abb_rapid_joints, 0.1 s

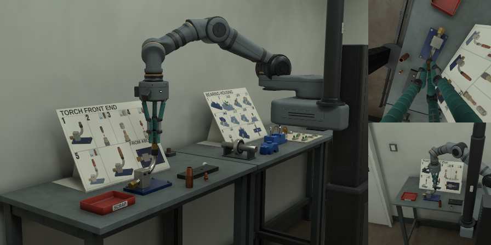R joints -11 -51 55 62 -21 74 63, 444 448 1015, 0 0 -100, 39 92 -1, 10. Torso joints 873. Base. Camera -574 1620 1306, 60 -79 -15, -80 -61 0
MoveAbsJ [-10.6,-50.7,55.1,62.1,-20.8,74.3,63.5], vmax, fine, tool0;
g_MoveTo 10.4;
Set_torso [873.1];
Set_base [0.0,0.0,0.0];

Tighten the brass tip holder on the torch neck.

MoveAbsJ [-10.5,-50.7,55.0,62.1,-20.6,74.4,90.8], vmax, fine, tool0;
g_MoveTo 0.0;
